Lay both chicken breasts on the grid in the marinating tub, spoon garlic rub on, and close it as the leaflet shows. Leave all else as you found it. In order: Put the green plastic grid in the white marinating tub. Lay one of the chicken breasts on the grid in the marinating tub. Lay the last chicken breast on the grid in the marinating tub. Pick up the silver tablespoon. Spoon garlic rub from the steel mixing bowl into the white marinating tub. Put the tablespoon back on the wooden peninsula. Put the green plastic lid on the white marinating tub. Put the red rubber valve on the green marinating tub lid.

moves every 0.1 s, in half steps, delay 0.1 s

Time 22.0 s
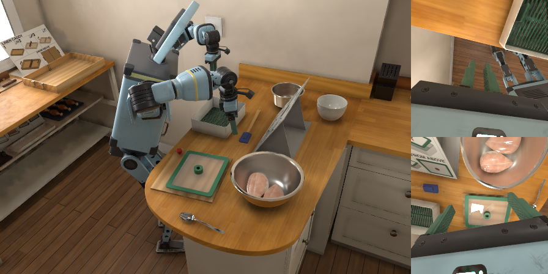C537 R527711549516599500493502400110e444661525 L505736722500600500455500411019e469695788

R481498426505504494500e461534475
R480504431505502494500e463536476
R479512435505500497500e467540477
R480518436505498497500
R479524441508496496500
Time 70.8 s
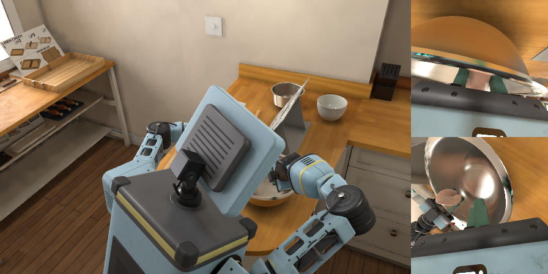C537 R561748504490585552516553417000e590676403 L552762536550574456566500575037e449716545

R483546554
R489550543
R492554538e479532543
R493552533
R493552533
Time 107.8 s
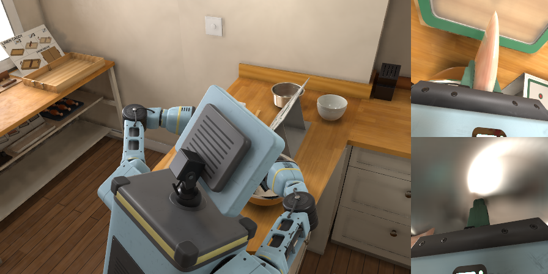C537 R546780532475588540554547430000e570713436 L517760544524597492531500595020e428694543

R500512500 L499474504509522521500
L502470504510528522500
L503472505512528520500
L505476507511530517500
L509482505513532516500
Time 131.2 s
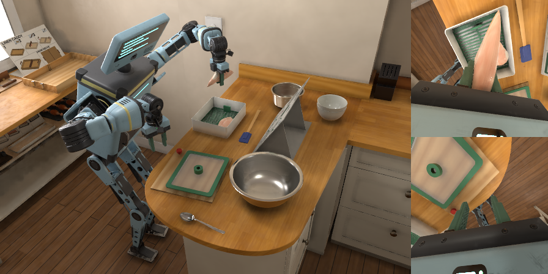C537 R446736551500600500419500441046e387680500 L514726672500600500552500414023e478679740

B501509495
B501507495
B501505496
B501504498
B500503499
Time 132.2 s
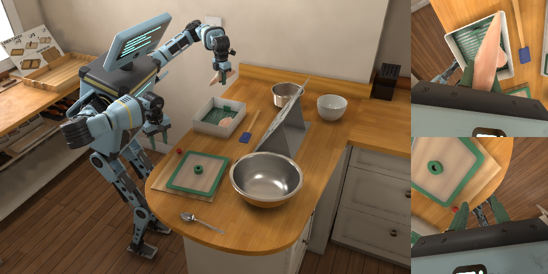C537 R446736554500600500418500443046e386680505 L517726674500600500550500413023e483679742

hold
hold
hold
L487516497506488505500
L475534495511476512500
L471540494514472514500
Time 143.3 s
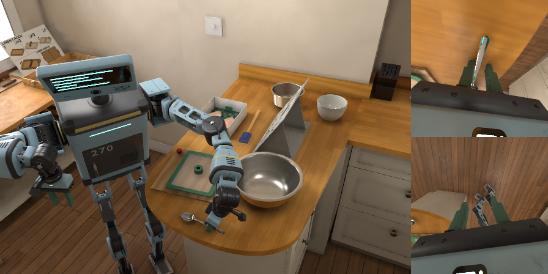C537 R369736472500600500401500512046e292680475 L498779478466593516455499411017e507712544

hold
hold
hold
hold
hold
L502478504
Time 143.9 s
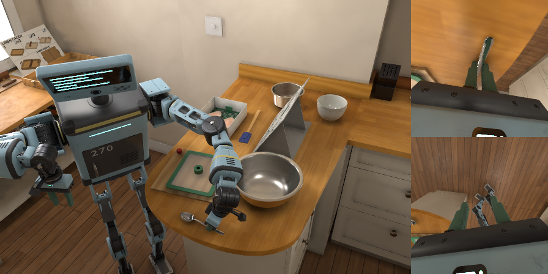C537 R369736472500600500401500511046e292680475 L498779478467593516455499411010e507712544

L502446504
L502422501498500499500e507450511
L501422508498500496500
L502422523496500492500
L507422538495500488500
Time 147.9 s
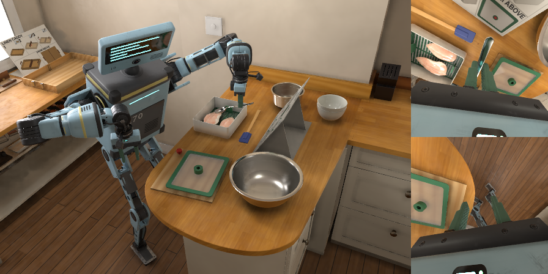C537 R421736533500600500402500480046e344680511 L538721609500600500485500401010e529678682

B502535522
B502533521
B502530519
B502526517
B502522515
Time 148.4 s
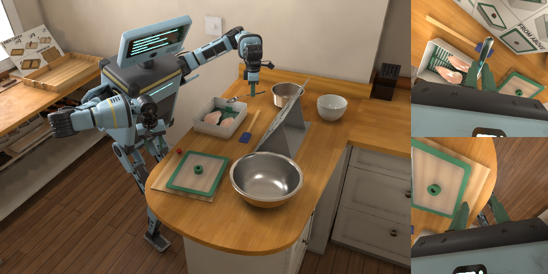C537 R443736548500600500404500472046e369680520 L554721632500600500492500400010e539678705

B502517512
B501512508
B501506504
hold
hold
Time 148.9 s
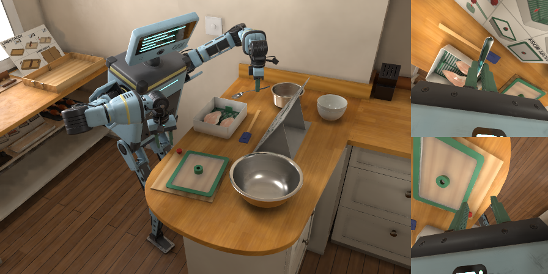C537 R452736554500600500405500469046e380680524 L559721642500600500496500400010e542678716

hold
hold
hold
hold
hold
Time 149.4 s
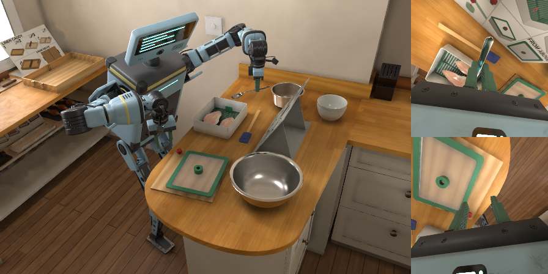C537 R451736554500600500405500469046e380680524 L559721642500600500496500400010e542678715

hold
L517500514500514497500
L535502530498530493500
L541502535496534492500
L540502534496534492500
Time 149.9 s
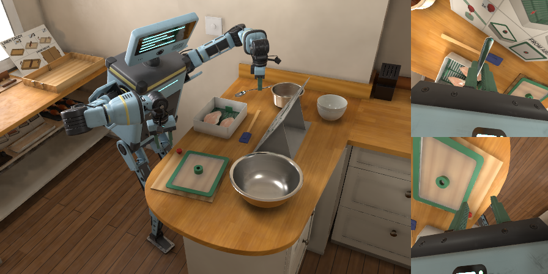C537 R451736553500600500405500469046e380680524 L564721645504600499481499402010e542680718

L538502532496534492500
L538502532496534492500
L540500534496534492500
L540500534496534492500
L538502532495534493500
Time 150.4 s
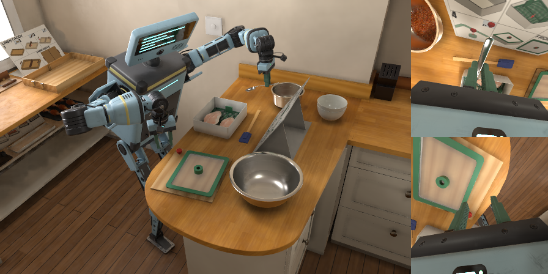C537 R451736554500600500405500469046e380680524 L575722655510599493451499413010e542685727

L538502532495534493500
L539502531495534493500
L538502529494534495500e491512526
L537502531494534495500e492508522
L537500534494534495500
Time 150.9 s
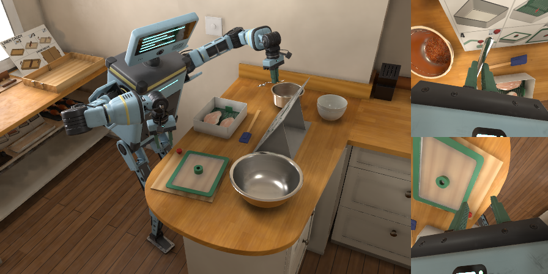C537 R451736554500600500405500469046e380680524 L585722663512598484425498434010e540689734

L537502531493534496500
L537502531493534496500
L537502531493534496500
L537502531493534496500
L537502531491534498500
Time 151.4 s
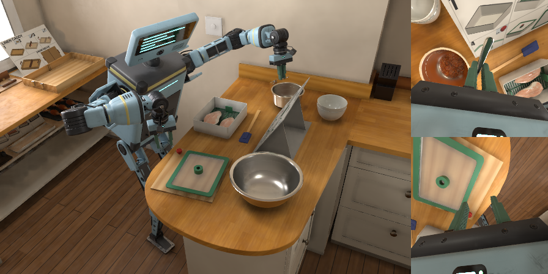C537 R451736554500600500405500469046e380680524 L596723672509596473408498461010e539692739

L534500531491534498500
L534502531491534498500
L534502531491534498500
L535502533491534498500
L532502530493532499500
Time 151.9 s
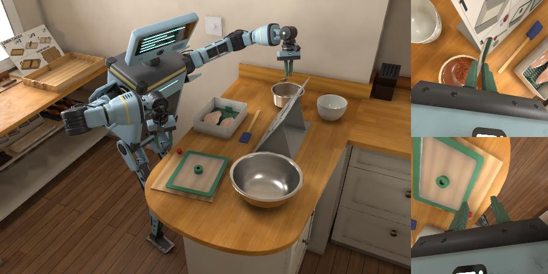C537 R451736554500600500405500469046e380680524 L605723681501593463400498493010e540694737

L520500517496520499500
hold
hold
L499500502
hold
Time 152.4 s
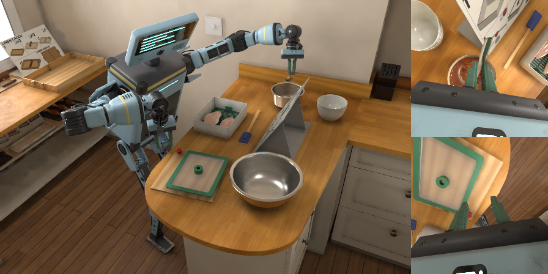C537 R451736554500600500405500469046e380680524 L609723684497592461400499505010e542694733

hold
L482530485486494501500
L463560469473490501500
L461576469470490501500e464546574
L468578473473494501500e470534554
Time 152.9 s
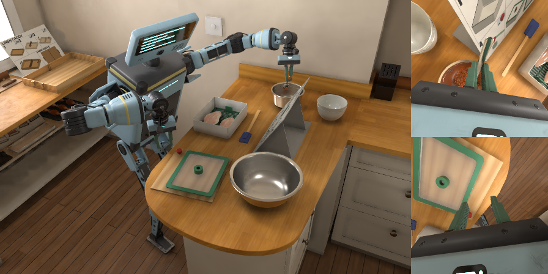C537 R451736553500600500405500469046e380680524 L604732680499586450400499501010e539699740

L477576483479498500500
L487570494482498500500
L491554511
L495538525500500500500
L495528527517504501500
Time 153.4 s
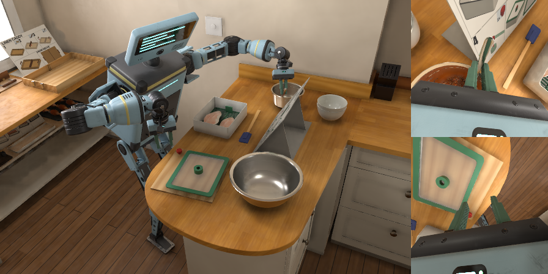C537 R451736554500600500405500469046e380679524 L600750678500578437400499498010e533707751

L495526525530506505500
L499522520530514507500
L504518519522522511500
L512520520520528514500
L520524520521526510500
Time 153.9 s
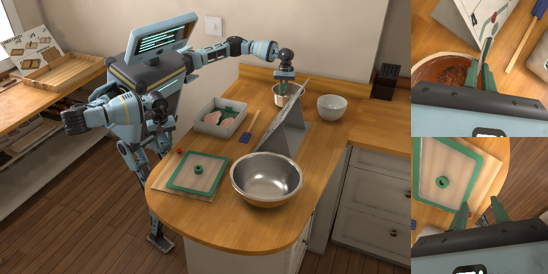C537 R451736553500600500405500469046e380679524 L599754684487589455401491511010e537706745

L527528518522514495500
L531528516523500482500
L528522513527492478500
L522516511529488478500
L510492498530494486500e506480487
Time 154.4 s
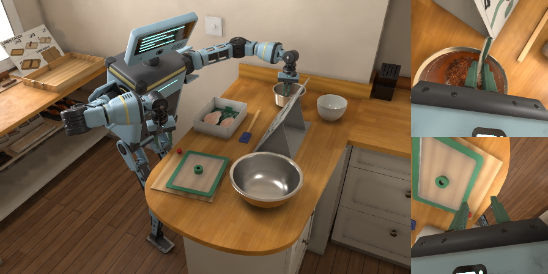C537 R451736554500600500405500469046e380680524 L605759687493597476401496514010e542704736

L501484490535498493500e513474466
L500476482536498494500e515470455
L501464477535496496500
L503448471527490499500
L498436462518484500500
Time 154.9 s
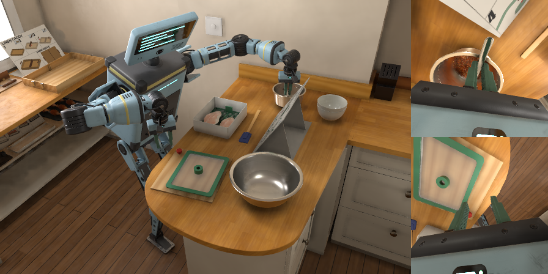C537 R451736553500600500405500469046e380679524 L606752684499600507400499509010e545698728

L474440447511476499500
L448456435506470500500
L432470429501466498500
L426476427500464500500
L423484427499464502500e500482484
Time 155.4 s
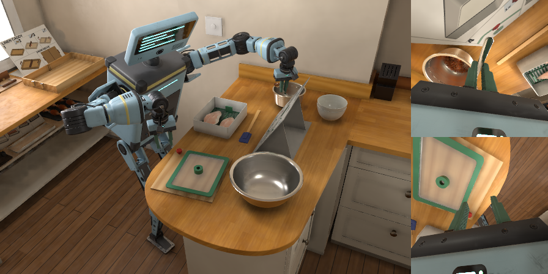C537 R451736554500600500405500469046e380679524 L594739667497599514402500482010e546691718

L423490427499464502500e501482480
L421494426500464500500e501486474
L423496424500464500500e503486469
L424504425500464500500e503490466
L424510425499464502500e503490463
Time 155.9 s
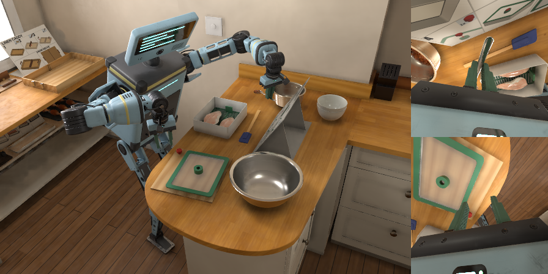C537 R451736554500600500405500469046e380679524 L573737647493599512413500450010e546687712

L424512425499464502500
L424518428500464500500
L424526428500466500500
L428530431497468500500
L438530443486474498500e501504480
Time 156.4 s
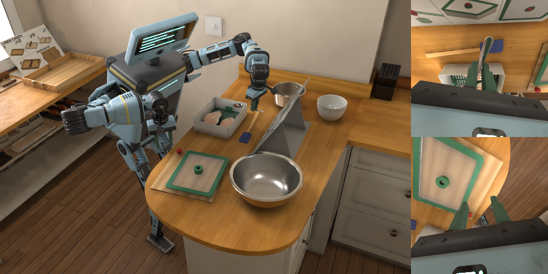C537 R451736554500600500405500469046e380679524 L552742627489599508434499425010e546685700

L450528457473484498500e503508515
L467520480467496498500e504512545
L484512497464506496500
L490506505464510496500
L492504506466514497500
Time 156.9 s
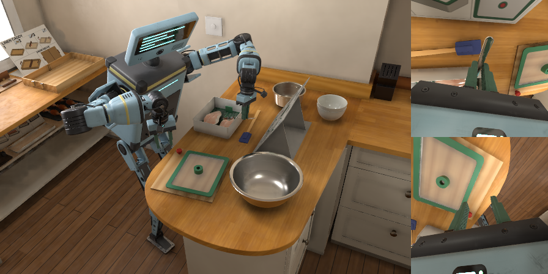C537 R451736554500600500405500469046e380679524 L542748620492598482439480423010e547688705

L492498506467516498500
L489496507469516500500
L488496508469518500500
L491496508467520501500
L491496508469520503500
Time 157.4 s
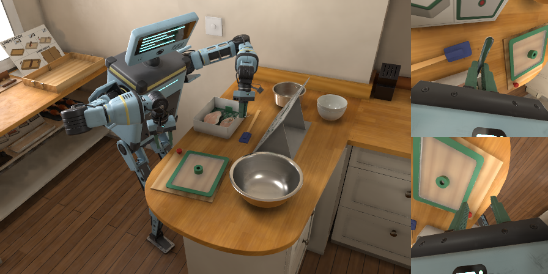C537 R451736554500600500405500469046e380680524 L539747622488588454428460443010e546695722

L489494509469520503500
L488494511469520503500
L488494511471522504500
L491494511472522505500
L492494512472522505500
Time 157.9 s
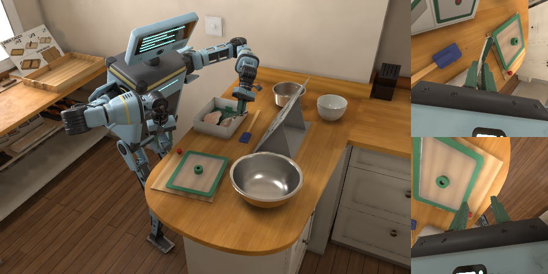C537 R451736554500600500405500469046e380680524 L536746624474571435421446472010e542704736

L494494513472524505500
L496494515474526506500
L497494516476528506500
L497496519478528508500
L497496519477528509500
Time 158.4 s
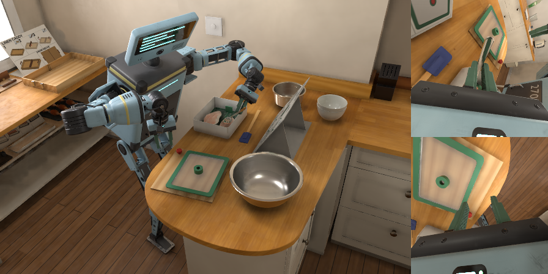C537 R451736554500600500405500469046e380679524 L535744628454552428421438505010e539711742

L497494519475528508500
L497494519475526508500
L496496517478524508500
L497498510486516504500
hold
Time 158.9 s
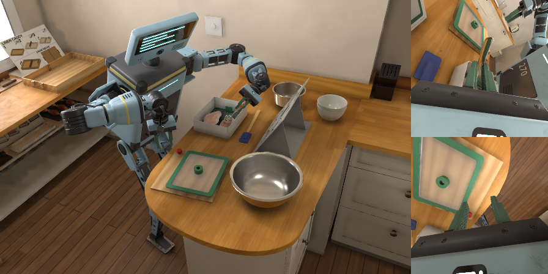C537 R451736554500600500405500469046e380679524 L534743633435533432431437536010e539716741

hold
hold
hold
hold
hold
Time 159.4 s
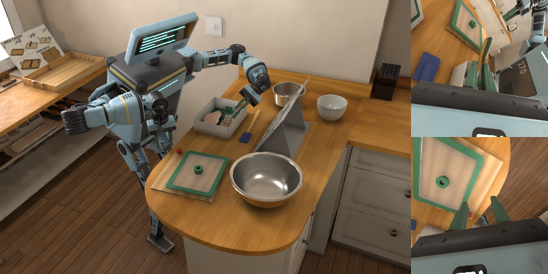C537 R451736554500600500405500469046e380679524 L534743633434533432431438537010e540716740

hold
hold
L500496500502498501500
L503482497510488498500
L506466492519478493500
L508456494523474491500
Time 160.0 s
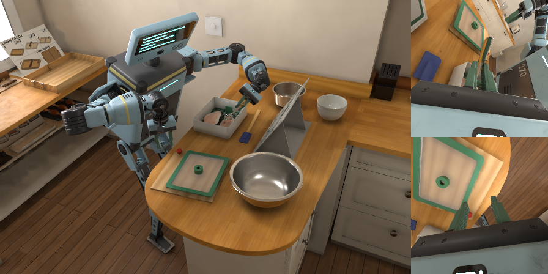C537 R451736554500600500405500469046e380680524 L535740633439537430428437530010e539715741

L514454499523474491500e491464516
L531450513523480488500
L549444529521486484500
L563444543518494481500
L573448554515502479500
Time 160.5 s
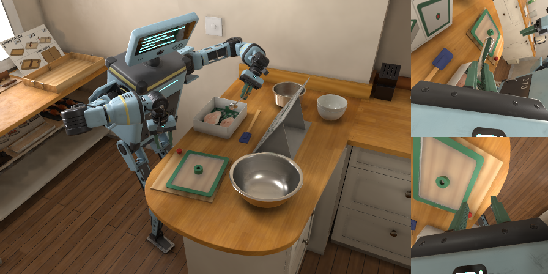C537 R451736553500600500405500469046e380680524 L543726637458558430418443502010e537706745

L579456559515506479500
L582466561517508477500
L583476563515508476500
L586486565514506478500e505480491
L589496568514506478500
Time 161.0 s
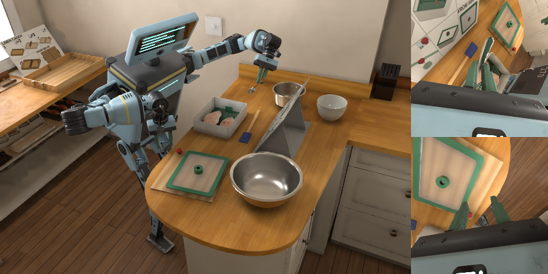C537 R451736553500600500405500469046e380680524 L565716653469575441408462500010e538702743

L589502568514506478500
L589508565514508478500
L591514566514508478500
L589520565512506476500
L589524565512506476500
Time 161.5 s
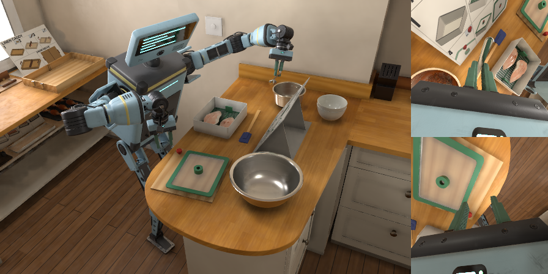C537 R451736554500600500405500469046e380680524 L590718672483586452402481502010e540699739

L588526566512508476500
L582526561514506478500e511488475
L550520537509504486500
L518508510
L503506500
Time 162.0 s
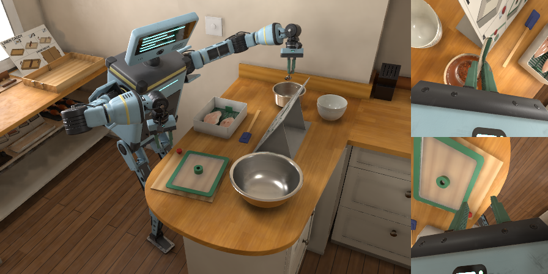C537 R451736554500600500405500469046e380679524 L609723686496592461400498505010e542697733

hold
L504506495498502499500
L522532480484506500500
L542560462472510502500
L542578462472510502500
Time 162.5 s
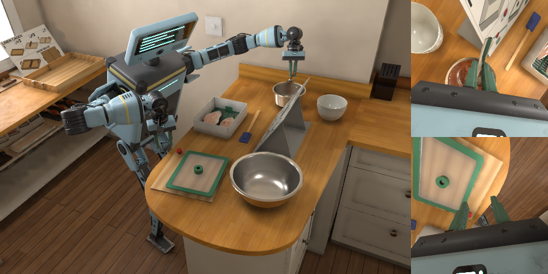C537 R451736554500600500405500469046e380680524 L612728683495589454400498508010e543698731

L531582469476506501500
L520576483479502500500
L511568496483500501500
L508552512
L506538524506500500500
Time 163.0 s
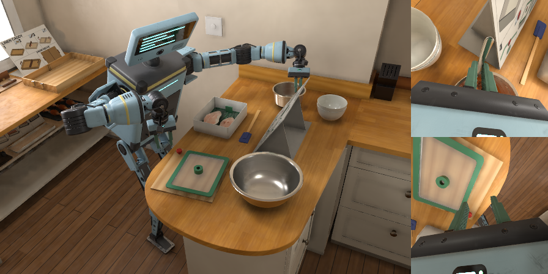C537 R451736554500600500405500469046e380680524 L619748678491578438401499512010e547709722

L506530526519498496500
L506526524529494493500
L505520522527484489500
L499518523520476486500
L491522526519472487500
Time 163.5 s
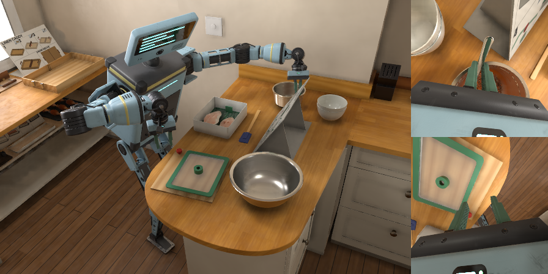C537 R451736553500600500405500469046e380679524 L620754683502588452400504505010e546709726

L481528526521472491500
L472534524525486505500
L468534523526502522500
L475532518529508527500
L483524514533508523500
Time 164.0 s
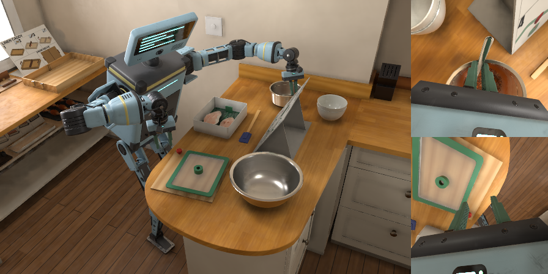C537 R451736553500600500405500469046e380680524 L616755687508595469400507494010e541708737

L488514508540506515500e522482446
L493506499542502509500
L492486488540502505500
L490464478537504503500
L480442468527506499500
